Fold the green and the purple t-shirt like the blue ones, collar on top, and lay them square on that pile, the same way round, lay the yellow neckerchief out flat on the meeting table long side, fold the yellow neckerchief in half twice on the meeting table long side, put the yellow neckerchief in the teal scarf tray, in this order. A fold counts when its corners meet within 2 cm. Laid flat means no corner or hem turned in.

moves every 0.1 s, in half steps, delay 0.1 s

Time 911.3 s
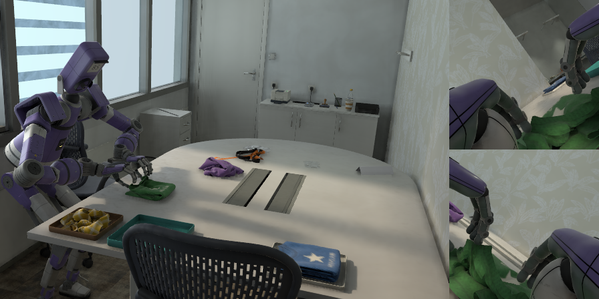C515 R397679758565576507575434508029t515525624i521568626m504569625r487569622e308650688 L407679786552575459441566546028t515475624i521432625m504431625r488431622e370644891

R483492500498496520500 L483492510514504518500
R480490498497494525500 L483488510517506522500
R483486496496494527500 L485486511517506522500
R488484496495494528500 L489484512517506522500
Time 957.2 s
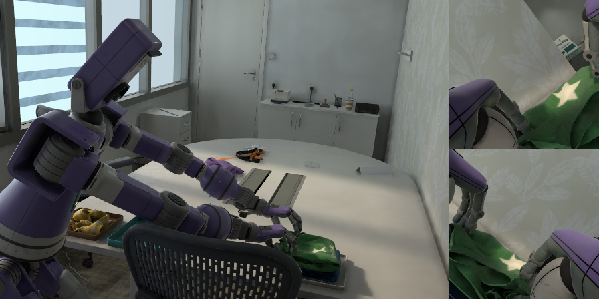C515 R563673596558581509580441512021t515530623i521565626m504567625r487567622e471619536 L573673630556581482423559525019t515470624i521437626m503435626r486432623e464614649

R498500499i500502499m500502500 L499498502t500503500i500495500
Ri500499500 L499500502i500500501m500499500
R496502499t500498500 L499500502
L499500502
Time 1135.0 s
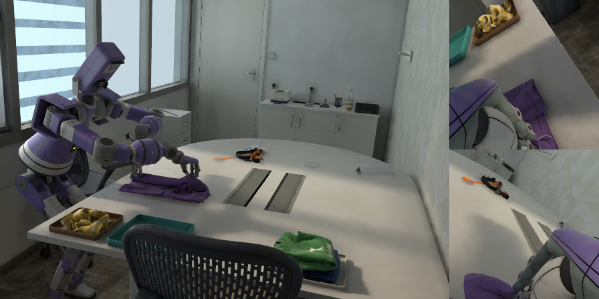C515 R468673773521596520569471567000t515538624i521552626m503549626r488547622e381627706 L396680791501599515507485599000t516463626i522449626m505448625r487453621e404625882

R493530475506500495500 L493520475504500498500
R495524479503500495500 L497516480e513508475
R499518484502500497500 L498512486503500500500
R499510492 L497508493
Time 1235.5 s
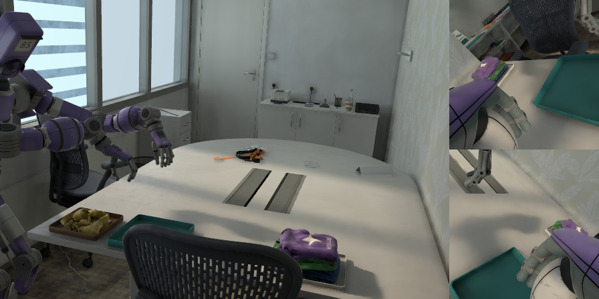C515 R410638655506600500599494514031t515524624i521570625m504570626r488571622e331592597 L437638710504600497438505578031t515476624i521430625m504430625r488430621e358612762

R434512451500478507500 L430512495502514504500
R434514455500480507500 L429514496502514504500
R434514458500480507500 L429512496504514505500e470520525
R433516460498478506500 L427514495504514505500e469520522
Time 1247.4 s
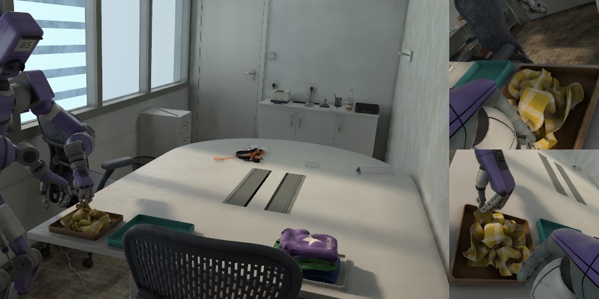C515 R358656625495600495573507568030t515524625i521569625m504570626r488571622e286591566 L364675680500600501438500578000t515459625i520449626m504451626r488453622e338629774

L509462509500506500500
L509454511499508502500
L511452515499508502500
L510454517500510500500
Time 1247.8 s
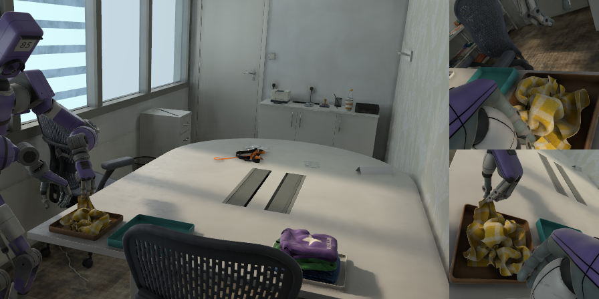C515 R358656625495600495573507568030t515524625i521569625m504570626r488571622e286591566 L366668682500600500441500581000t515459625i520449626m504451626r488453622e340624776

L513456519502510501500
L515456520502508501500
L513454524500508500500
L510458524500508500500
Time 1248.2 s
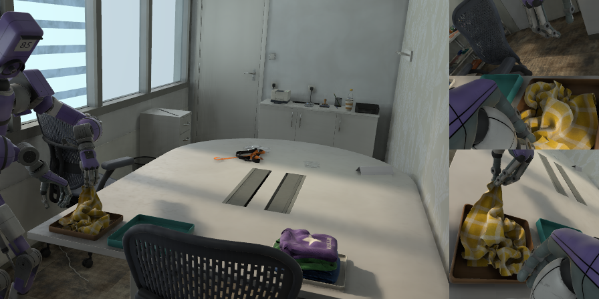C515 R358656625495600495573507568030t515524625i521569625m504570626r488571622e286591566 L369656687500600501447499585000t515459625i520449626m504451626r488453622e343617780

L508466520500508500500
L507476515
L504488508500502500500
L500496503
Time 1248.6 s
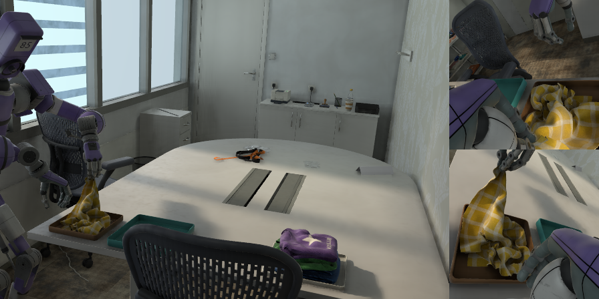C515 R358656625495600495573507568030t515524625i521569625m504570626r488571622e286591566 L371650691500600500451500587000t515459625i520449626m504451626r488453622e343611784

hold
hold
hold
hold
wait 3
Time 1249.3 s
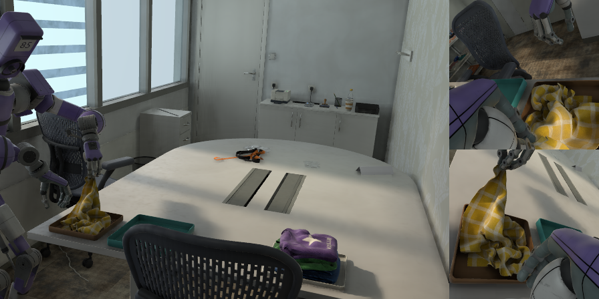C515 R358656625495600495573507568030t515524625i521569625m504570626r488571622e286591566 L371650691500600501451500587000t515459625i520449626m504451626r488453622e343611785

hold
hold
hold
hold
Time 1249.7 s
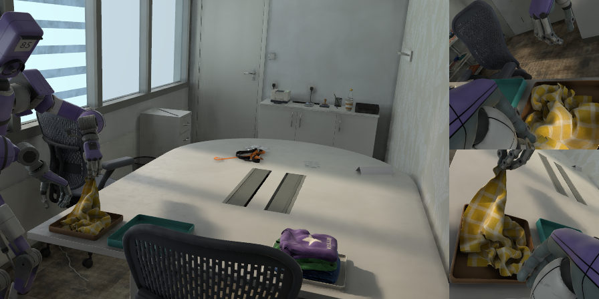C515 R358656625495600495573507568030t515524625i521569625m504570626r488571622e286591566 L371650691500600501451500587000t515459625i520449626m504451626r488453622e343611785

hold
hold
hold
hold
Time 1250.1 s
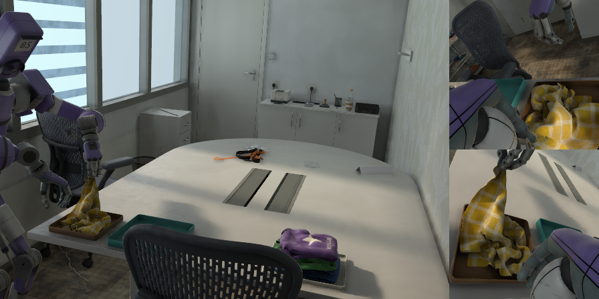C515 R358656625495600495573507568030t515524625i521569625m504570626r488571622e286591566 L371650691500600501451500587000t515459625i520449626m504451626r488453622e343611785

hold
hold
hold
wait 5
R500506510500498500500t500499500i500501500m500501500 L502496504
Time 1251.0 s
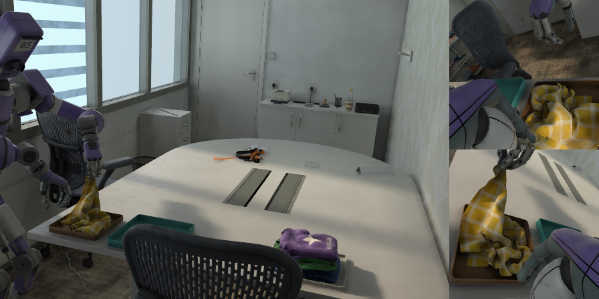C515 R358656625495600495573507568030t515524625i521569625m504570626r488571622e286591566 L371650691500600501451500587000t515459625i520449626m504451626r488453622e343611785

R499512522501496498500 L503492510500502500500
R498520530503494500500 L504486515
R499526536504492498500 L504482518500502500500
R499526539502492497500 L506482519500504500500
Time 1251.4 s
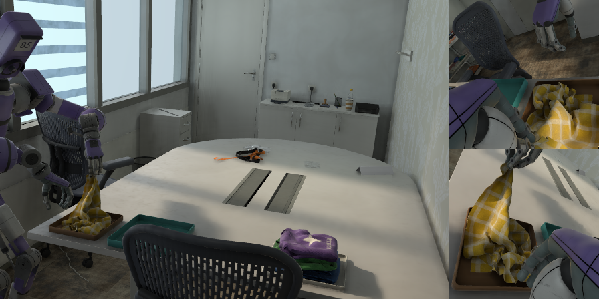C515 R358659630496600496570506571032t515523625i521570625m504571626r488571622e288593567 L371647693500600501452500588000t515459625i520449626m504451626r488453622e343609786

R499526539502492497500 L507482517
R497526539502492497500 L509482519500502500500
R498528538504492498500 L508482520
R498528538504492498500 L506482519499504502500
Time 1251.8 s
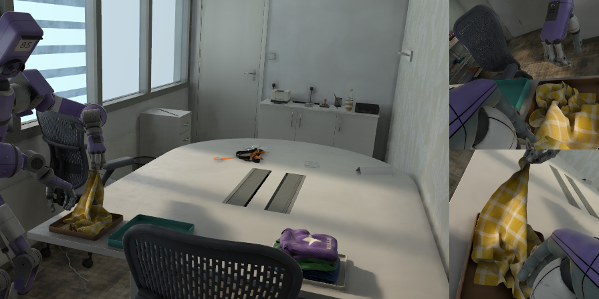C515 R357665639498600498566503575032t515523625i521570625m504571626r488571622e293597569 L373643697500600501454500589000t515459625i520449626m504451626r488453622e341605789

R499526536502494497500 L506484516
R499522533501494498500 L507486515500502500500
R500516524501496498500 L505490511
R501508513501498498500
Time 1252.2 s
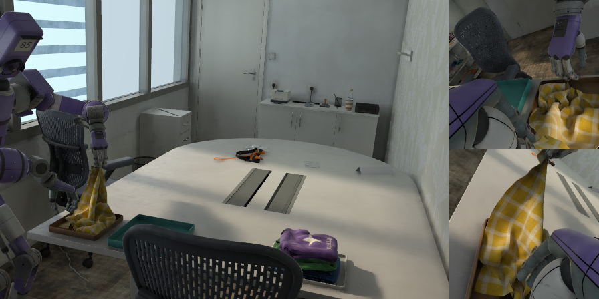C515 R357670646499600499562501578032t515523625i521570625m504571626r488571622e297602572 L374640700500600500456500590000t515459625i520449626m504451626r488453622e340602792

L500498503
hold
R500500500 L500500500
hold
hold
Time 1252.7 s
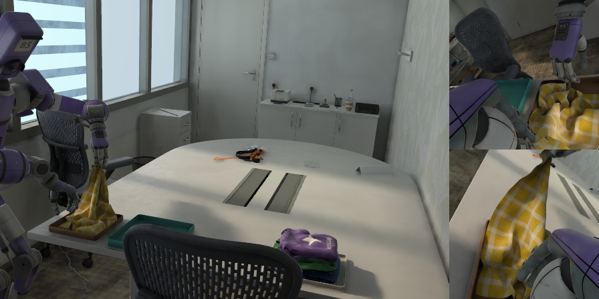C515 R357671648500600500562500579032t515523625i521570625m504571626r488571622e297603573 L375640701500600500456500590000t515459625i520449626m504451626r488453622e340601793

hold
R501502498
hold
hold
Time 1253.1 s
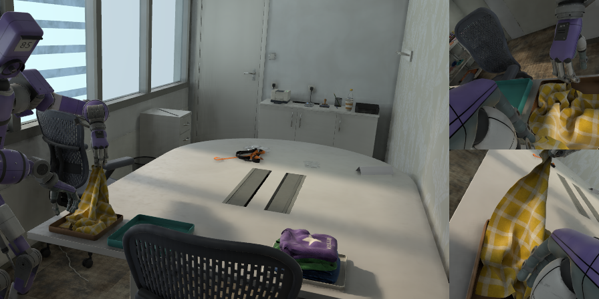C515 R358671648500600500562500579032t515523625i521570625m504571626r488571622e297603573 L374640701500600500456500590000t515459625i520449626m504451626r488453622e340601793

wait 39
R497506505500496500500
R495514511500490500500
R495520518499486502500e519502511
R493524524499484502500
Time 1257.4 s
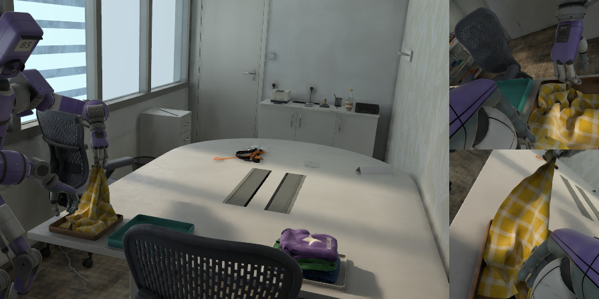C515 R357672649500600500559500581032t515523625i521570625m504571626r488571622e298604574 L374640701500600500456500590000t515459625i520449626m504451626r488453622e340601793

R494528523499484502500
R495530521499484502500
R497524518498486499500
R495518514500490500500
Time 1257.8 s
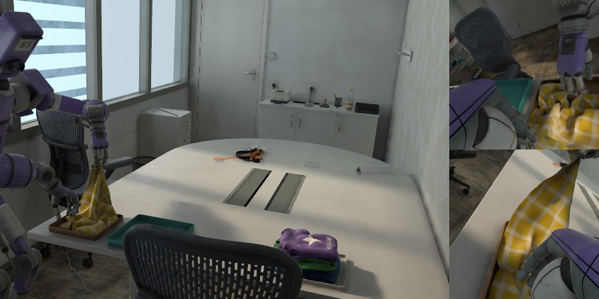C515 R356678653499600499550502587032t515523625i521570625m504571626r488571622e303606577 L375640701500600500456500590000t515459625i520449626m504451626r488453622e340601793

R497510508500494500500
hold
hold
hold
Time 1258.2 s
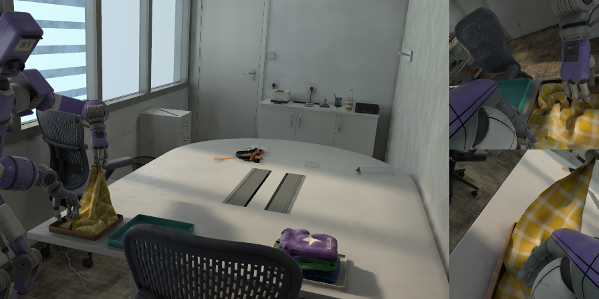C515 R355681655499600498544502590032t515523625i521570625m504571626r488571622e305607578 L374640701500600500456500590000t515459625i520449626m504451626r488453622e340601793

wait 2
R500506500
R499510502
R498516503
R499520504
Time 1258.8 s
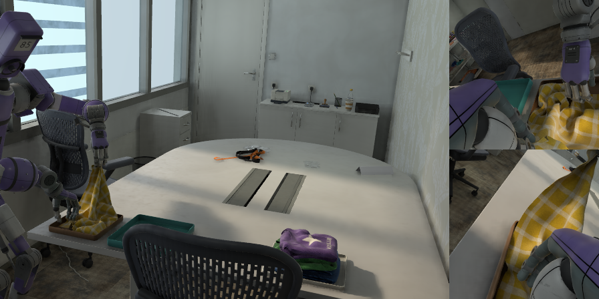C515 R355682656499600498544502590032t515523625i521570625m504571626r488571622e304608579 L374640701500600500456500590000t515459625i520449626m504451626r488453622e340601793

R500520503
R500518503
R499516502
R499512502
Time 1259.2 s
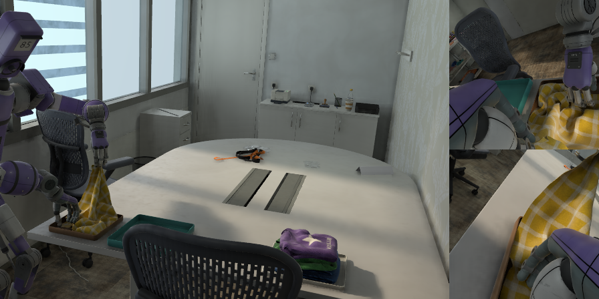C515 R355687656499600498544502590032t515523625i521570625m504571626r488571622e305610580 L375640701500600500456500590000t515459625i520449626m504451626r488453622e340601793

R500508500
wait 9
Rm499501500
hold
hold
R500502500m500501500
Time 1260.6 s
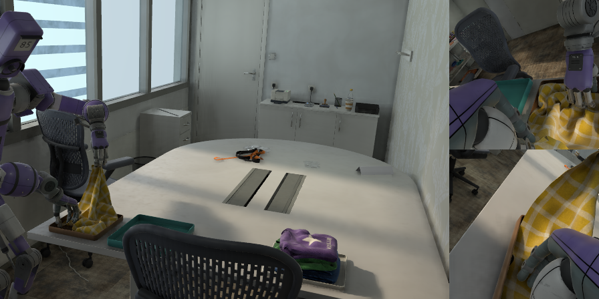C515 R355688656500600499544501590032t515523625i521570625m504570625r488571622e305611581 L374640701500600500456500590000t515459625i520449626m504451626r488453622e340601793

hold
Ri500501501
hold
hold
hold
hold
Ri500502500m500499500
hold
hold
hold
hold
hold
Ri500502500
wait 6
Rm501501501
hold
Ri501502501
hold
Rm500501500
Ri500501500
hold
hold
R498506499
R498508499
R498508499i500501500m499500500
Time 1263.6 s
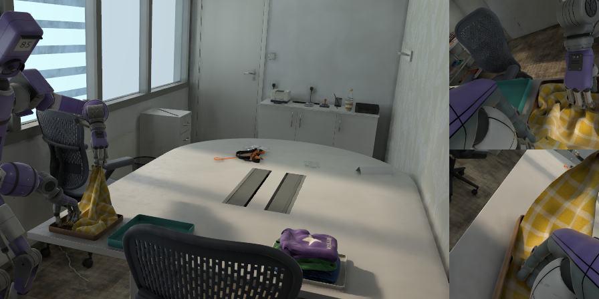C515 R355688657500600499544501590032t515523625i521571625m504571625r488571622e305611581 L374640701500600500456500590000t515459625i520449626m504451626r488453622e340601793

hold
R498508499
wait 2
Rt500501500m500500501r500499500
Rt500506500i500496501m500496501r500495500
Ri500496500
Rt500506500i500495500m500495500r500495500
Rt500505500i500494500m500494500r500494500
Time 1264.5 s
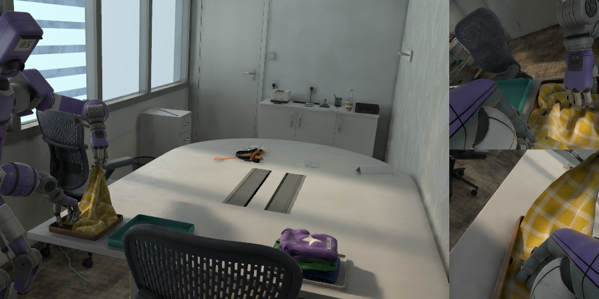C515 R355688657500600499544501590025t515528625i521569626m504568626r488567622e305611581 L374640701500600500456500590000t515459625i520449626m504451626r488453622e340601793

Rt500504500
Rt500505500i500493500m500494500r500494500
Rt500505500i500492499m500494500r500494500
Rt500505500i500491499m500494500r500494500
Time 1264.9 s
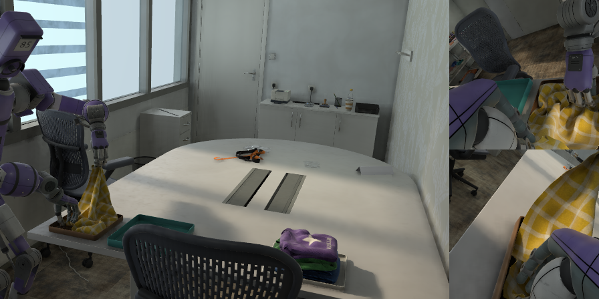C515 R355688657500600499544501590017t515533625i521566626m504562626r488561622e305611581 L374640701500600500456500590000t515459625i520449626m504451626r488453622e340601793

Rt500505500i500491499m500494500r500494500
Rt500505500i500497499m500494500r500494499
Rt500506500m500494500r500494499
Rt500508499m500493499r500494499
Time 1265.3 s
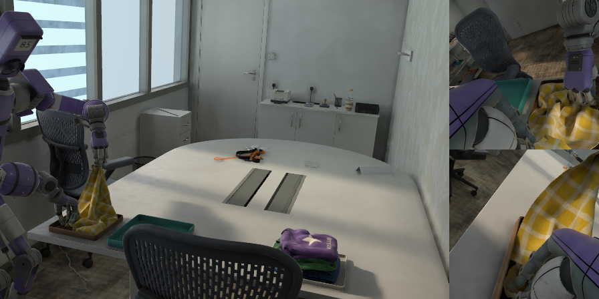C515 R355688657500600499544501590004t515538625i521561626m504554626r488553622e305611581 L374640701500600500456500590000t515459625i520449626m504451626r488453622e340601793

Rm501498499
Rt501511496i500494499m501496498r500499500
Rt502521491i499488496m501493496
R497506498t503529486i499483494m501489495
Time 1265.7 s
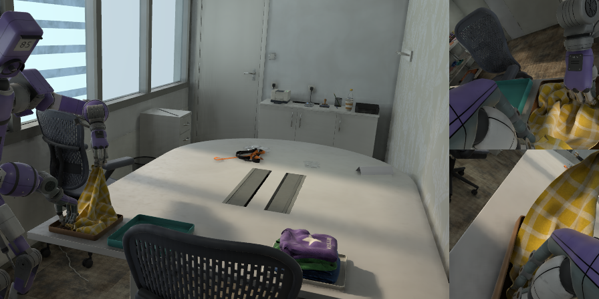C515 R355688657500600499544501590000t516540626i521560625m504552626r488548622e305611581 L374640701500600500456500590000t515459625i520449626m504451626r488453622e340601793

R498496496499504502500t502527486i499486494
R501484496500508500500m501490495r500499500
R504472498503510500500
R506464499503510500500
